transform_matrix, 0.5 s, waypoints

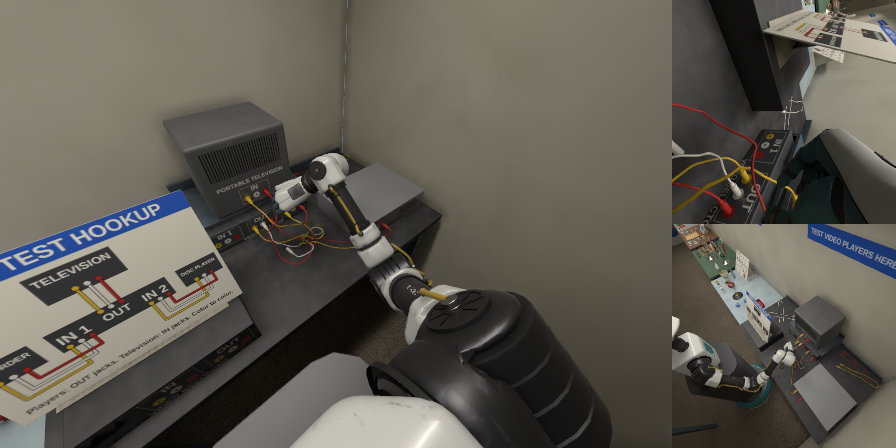R 578 -256 183, 64 3 -76, -5 100 -1, 10, tips 15 29 125, 16 65 125, 6 43 74, -10 40 66, -22 39 59. Base. Head -38 45. Camera 68 -54 668, 53 -43 -73, -62 -79 1
matrix: -0.763 -0.051 0.644 0.578 -0.045 0.999 0.027 -0.256 -0.645 -0.009 -0.764 0.183; gripper: 0.010; thumb: 0.015 0.029 0.125; index: 0.016 0.065 0.125; middle: 0.006 0.043 0.074; ring: -0.010 0.040 0.066; little: -0.022 0.039 0.059
base: 0.000 0.000 0.000
head: -0.667 0.790

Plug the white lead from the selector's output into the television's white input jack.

matrix: -0.771 -0.257 0.583 0.513 -0.205 0.967 0.154 -0.260 -0.603 -0.001 -0.798 0.124; gripper: 0.009; index: 0.015 0.065 0.125; little: -0.022 0.039 0.060
